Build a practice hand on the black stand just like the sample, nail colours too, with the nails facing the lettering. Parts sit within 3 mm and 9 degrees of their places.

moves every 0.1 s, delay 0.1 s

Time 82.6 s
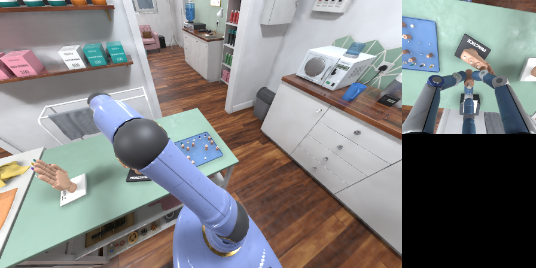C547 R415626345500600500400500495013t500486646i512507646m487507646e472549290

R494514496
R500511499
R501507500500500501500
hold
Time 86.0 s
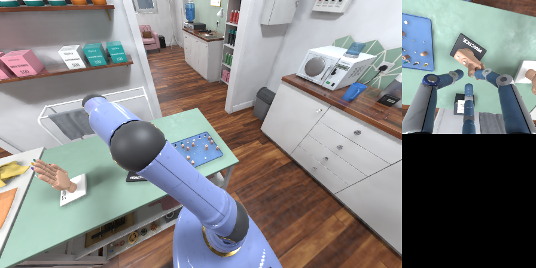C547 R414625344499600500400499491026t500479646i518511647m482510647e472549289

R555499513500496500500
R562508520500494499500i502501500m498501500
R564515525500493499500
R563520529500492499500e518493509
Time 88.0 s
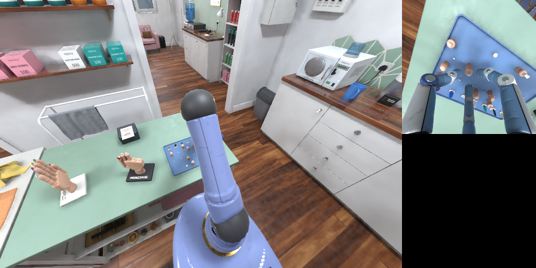C547 R510663386500600500411500454031t500476646i520512647m480512647e499551322

R500500499
hold
R500502500
R500507501
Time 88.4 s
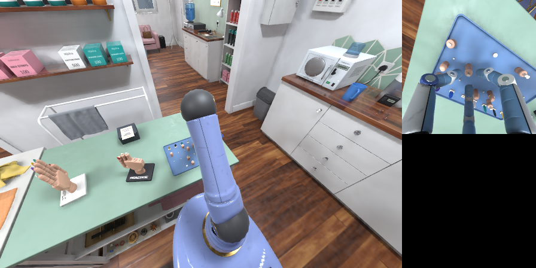C547 R510664386500600500411500454031t500476646i520512647m480512647e499551322

R500513501500499501500
R500518501
R501518500500500500500
R500515500
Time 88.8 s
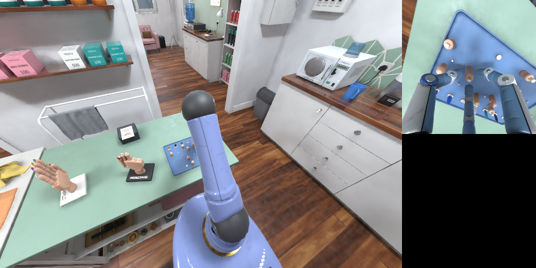C547 R510669386500600500412500453031t500476646i520512647m480512647e499553325

R499509500
hold
hold
Rt500502500i497499500m503499500
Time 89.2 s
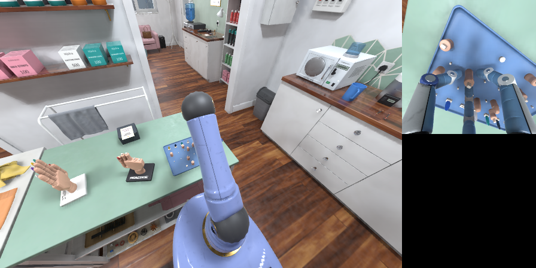C547 R510673386500600500411500454031t500476646i520512647m480512647e499555327

Rt500505500i495497500m504498500
Rm504497500
Rt500505500i495497500m504497500
Rt500505500i495497500m505497500
Rt500504500i495497500m505498500
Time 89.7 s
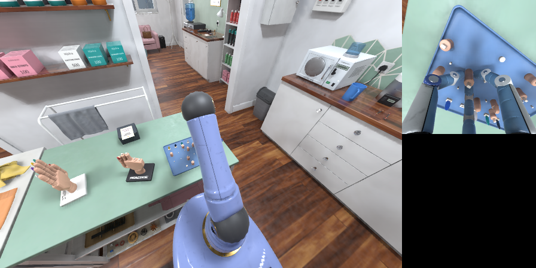C547 R510673386500600500411500454021t500482646i516509647m484509647e499555327

Rt500505500i495497500m505497500
Rt500501500i497498499m502499499
Rt500504497i493496495m506496496
Rt500508496i489494493m510494494
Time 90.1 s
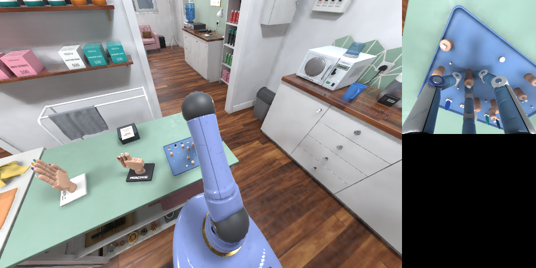C547 R510672386500600500411500454015t500484647i513508648m487508648e499555327

R500499500t500509495i488493493m511494493
R501495500t500507497i491494495m509496495
R501489500t500506497i493495496m508497496
R500482500
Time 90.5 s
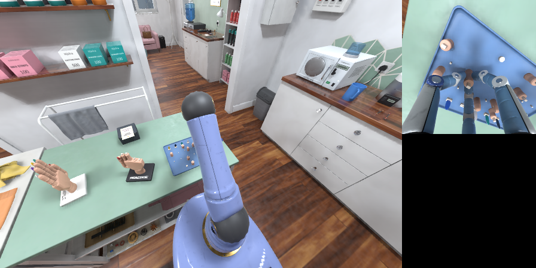C547 R510672386500600500411500454013t500485646i512507646m487506646e499555327

R499478500
R499481500
R500487500
R500493500
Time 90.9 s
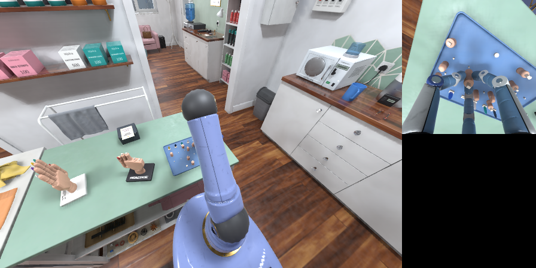C547 R509664386500600500411500454013t500485646i512507647m487507646e500551323

R500497500
hold
hold
R495498498
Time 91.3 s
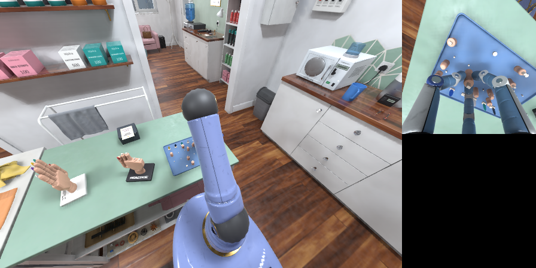C547 R509662386500600500411500454013t500485646i512507647m487507646e500550322

R489495495e493497493
R479490491e489494487
R470485487500501500500
R461479482500503500500
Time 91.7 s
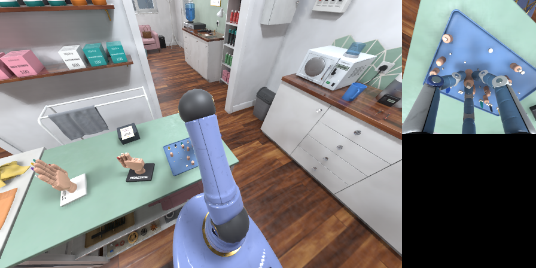C547 R505660385500600500411500454013t500485646i512507647m487507646e498549319

R454475478500504500500i493494496m507496497
R448473475499506500500
R445474474499508500500t500507497i492493495m509495496
R445474475499509500500t500508497i490493495m510495495e489493472
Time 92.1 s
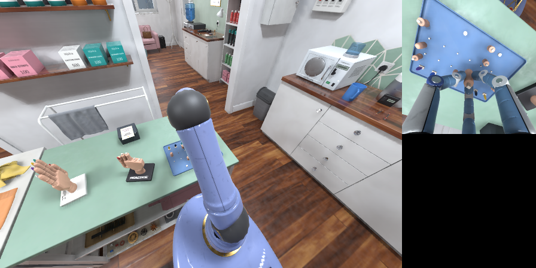C547 R487651376500600501409500459013t500485646i512507646m487507646e494544308

R446473475499509500500t500508496i490493494m510494494e489495475
R444472475499508501500e490496478
R444473475499508501500
R443475474500509500500m510495495
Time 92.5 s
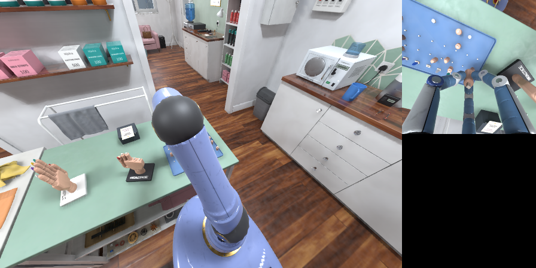C547 R464639365500600500404500471012t500485646i512507646m488507646e489541297

R443476474500509500500
R443480474499508501500
R443484475499507501500
R447491476500506501500e477511492
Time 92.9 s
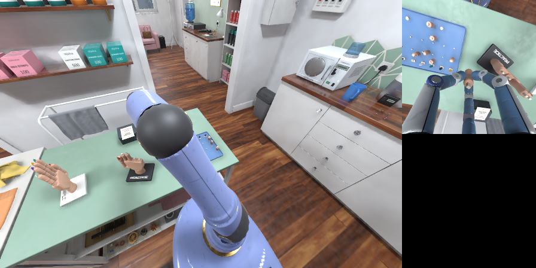C547 R440629354500600500401500483012t500485646i512506646m488507646e484542291

R454496479500504500500e477512493
R464504483e480512496
R472510488499501501500t500508497i492494496m509495496
R484513493t500507497i493494496m507495496
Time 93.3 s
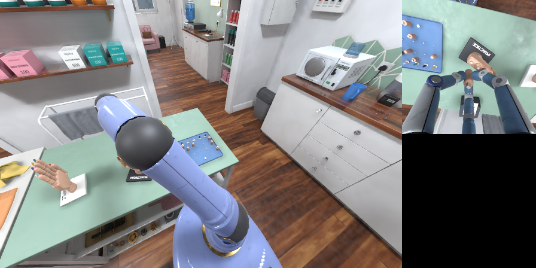C547 R420627345501600500401501489012t500485646i512506646m488507646e475547288

R494513498500500501500t500506498i494495497m506496497
R499510500
R500506500t500506497
R500503500
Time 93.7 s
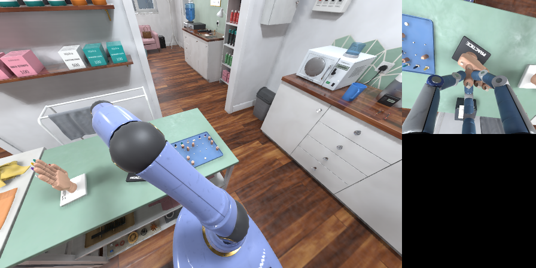C547 R416633344500600500401500490013t500485647i512506647m488507646e472549288

hold
hold
hold
R500500500500495500500
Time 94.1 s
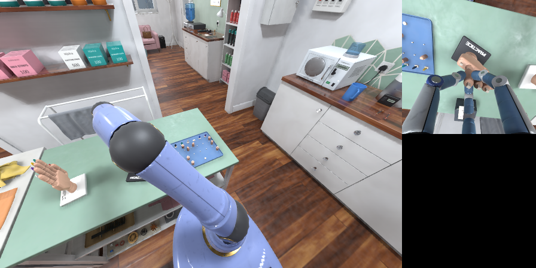C547 R416633344500600500401500490013t500485646i512506647m488507646e472549288

R500501500500491500500
R500502500500493500500
R501502500
R501503500
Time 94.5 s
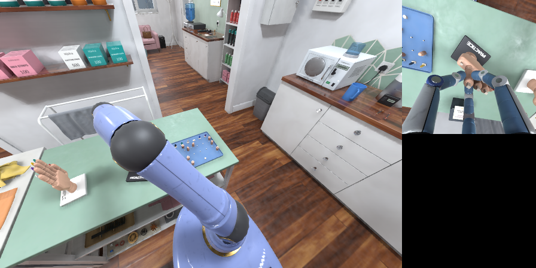C547 R416634344500600500402500481013t500485646i512506647m488507646e472549289

R500503500
R500504500
R500504501
R500505501
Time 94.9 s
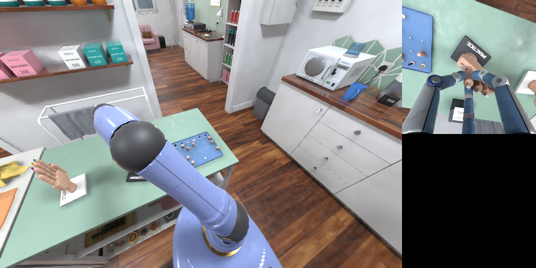C547 R416636344500600500402500481013t500485646i512506647m488507646e471549289

R500505501
hold
Rm506495496
hold
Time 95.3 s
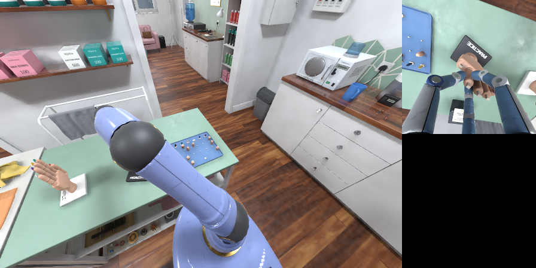C547 R416637344500600500402500481013t500485646i512506647m487507646e471550289

hold
Rt500503499i496498499m503497499
Rt500501500i500500501m500500501
Rt500499500i501500500m499501500
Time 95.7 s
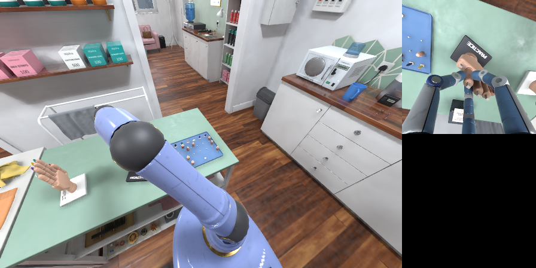C547 R416637344500600500402500481014t500484646i512507647m487507647e471550289

Rt500498499i502500499m499501499
Rt500498499i502501499m498501499
Rt500497500i503501500m498501500
Ri503502500m497502500
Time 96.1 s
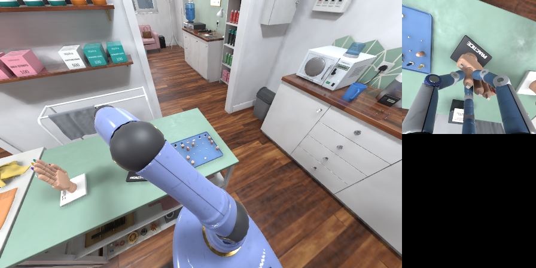C547 R416637344500600500402500481018t500482646i515508647m485508646e471550289

Ri503502500m497502500
Rt500499500
Rt500499500
R500497500i501501500
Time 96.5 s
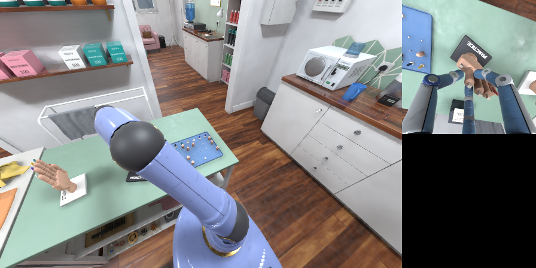C547 R416637344500600500402500481024t500480646i518510647m482510646e471550289

R500491500
R500483500
R501474501
R507472505500501500500
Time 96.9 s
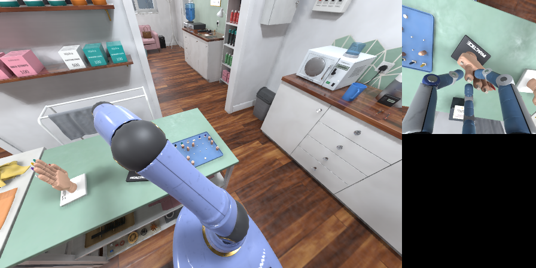C547 R416631344500600500402500481026t500479646i518510647m482510646e473548289

R515475512500503500500
R525484520500510500500t500497500i502502500m498502500
R533495528500519500500e507496505
R537504531500527500500
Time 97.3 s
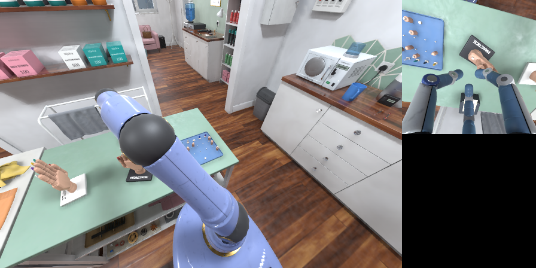C547 R423623350499600500400499491028t500478646i519511647m481511646e477546290

R537511532500532499500i501500500
R535516531500534499500
R533521529500534500500
R531523527500534500500
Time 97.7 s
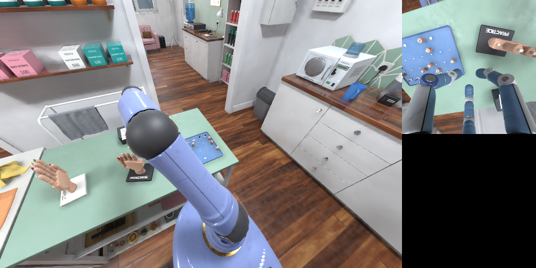C547 R440630364500600500409500542031t500476646i521512647m480512646e478547295

R530526525500534500500
R529528525501534500500e490513513
R530528525501534500500
R530526525500534500500
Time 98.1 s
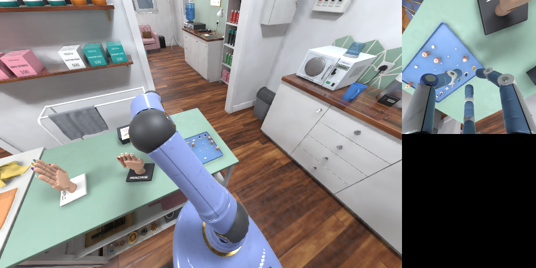C547 R451640374500600500435500576031t500476646i521512647m480512646e475550300

R529526525500534500500
R528529525501531500500
R527532524501526500500
R525532521500518500500
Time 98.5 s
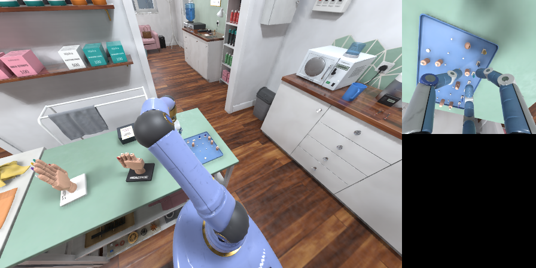C547 R463652384500600500477500597031t500476646i521512647m480512646e472557308

R519530516500510500500
R512524510
R505517504
R501509501501500500500e496505501
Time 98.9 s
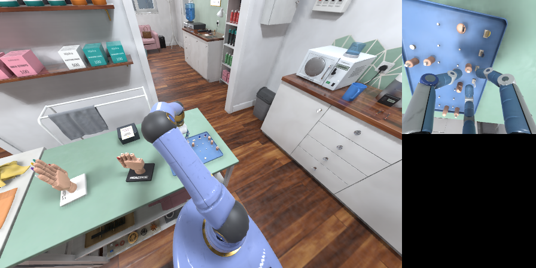C547 R470663390500600499490501599031t500476646i521512647m480512646e472564317

hold
hold
hold
R501503499500499500500
R501507499
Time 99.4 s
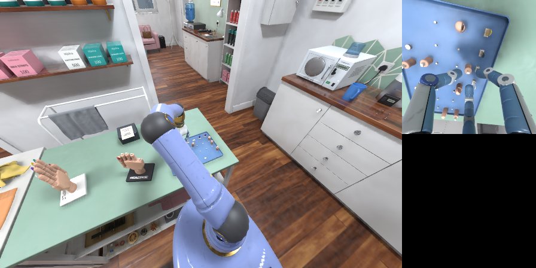C547 R470665390500600500490500599031t500476646i521512647m480512646e471565317

R501513500500499500500
R501516500500498500500
R501517500
R501516499
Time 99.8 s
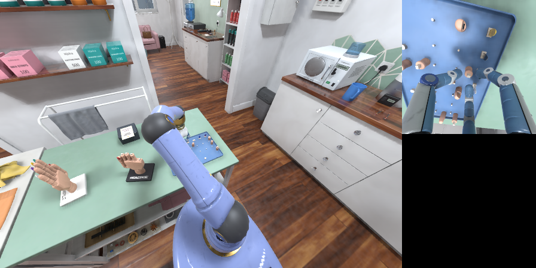C547 R470670390500600500487500599031t500476646i521512647m480512646e470568319

R501511499
R501507500
hold
hold
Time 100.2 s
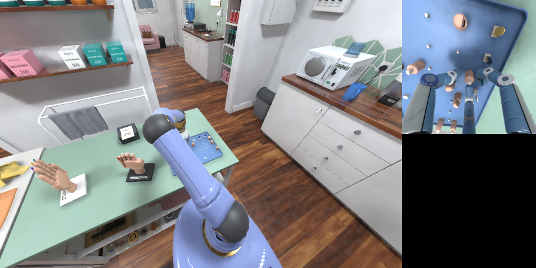C547 R470675390500600500487500599031t500476646i521512647m480512646e470569320

R500500500
Rt500504500i495498500m503497500
hold
Rt500504500i495497500m504498500
Rt500504500i495497499m504498500
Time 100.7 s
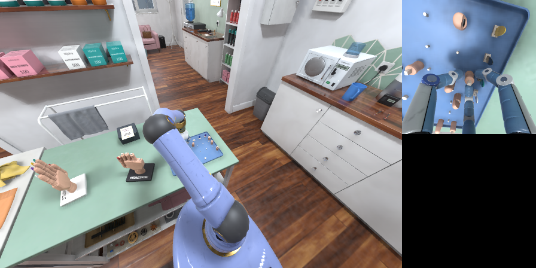C547 R470675390500600500487500599024t500480646i517510647m482510646e470570320

Rt500504500i495497499m504498500
Rt500504500i496497500m504498500
Rt500504500i496498500m504498500
Rt500501500i499500500m501499500
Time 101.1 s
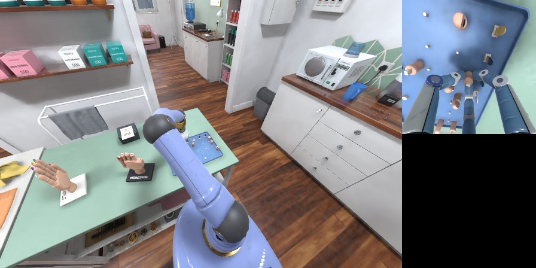C547 R470675390500600500487500599015t500484647i513507647m486508647e470570320

Rt500503498i495497497m505497497
Rt500506496i491495494m509495494
Rt500508496i489494493m510494494
Rt500505498i493497496m506496497
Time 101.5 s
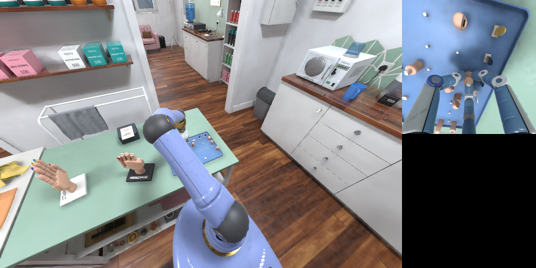C547 R470675390500600500487500599013t500485646i512507646m487508646e470570320

R500497500
R500492501
R500485501
R501479500
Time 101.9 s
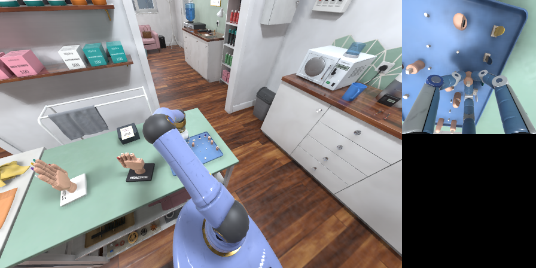C547 R470673390500600500487500599013t500485646i512507646m487507646e470568320

R501478500
R500483499
R499490500
hold
